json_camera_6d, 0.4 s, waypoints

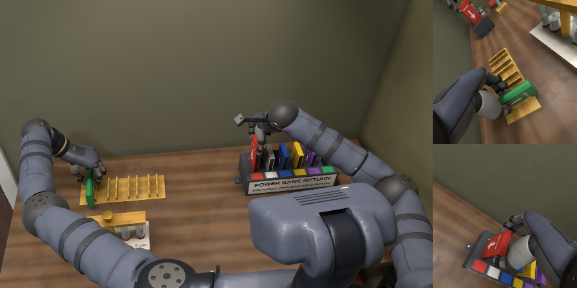R 117 -2 1229, -7 72 69, -14 -70 71, 49, tips 16 14 125, 24 79 126, 6 77 125, -10 43 56, -22 42 51. L -369 109 1252, -4 70 71, -99 7 -12, 15, tips 15 -32 125, 24 -63 125, 6 -62 125, -10 -41 66, -21 -39 60. Camera 1039, 4 -70 -72
{"right": {"position": [0.117, -0.002, 1.229], "rotation": [-0.988, 0.050, -0.146, -0.139, -0.695, 0.705], "gripper": 0.049, "thumb": [0.016, 0.014, 0.125], "index": [0.024, 0.079, 0.126], "middle": [0.006, 0.077, 0.125], "ring": [-0.010, 0.043, 0.056], "little": [-0.022, 0.042, 0.051]}, "left": {"position": [-0.369, 0.109, 1.252], "rotation": [0.132, 0.710, -0.692, -0.991, 0.068, -0.118], "gripper": 0.015, "thumb": [0.015, -0.032, 0.125], "index": [0.024, -0.063, 0.125], "middle": [0.006, -0.062, 0.125], "ring": [-0.010, -0.041, 0.066], "little": [-0.021, -0.039, 0.060]}}

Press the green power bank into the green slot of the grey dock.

{"right": {"position": [0.117, 0.027, 1.258], "rotation": [-0.987, 0.056, -0.149, -0.145, -0.699, 0.700], "gripper": 0.035, "thumb": [0.016, 0.030, 0.122], "index": [0.023, 0.070, 0.125], "middle": [0.006, 0.069, 0.123], "ring": [-0.010, 0.043, 0.056], "little": [-0.022, 0.042, 0.051]}, "left": {"position": [-0.370, 0.110, 1.254], "rotation": [0.126, 0.713, -0.690, -0.991, 0.065, -0.114], "gripper": 0.000, "thumb": [0.020, -0.069, 0.106], "index": [0.020, -0.044, 0.118], "middle": [0.005, -0.044, 0.116], "ring": [-0.010, -0.041, 0.063], "little": [-0.021, -0.039, 0.057]}}
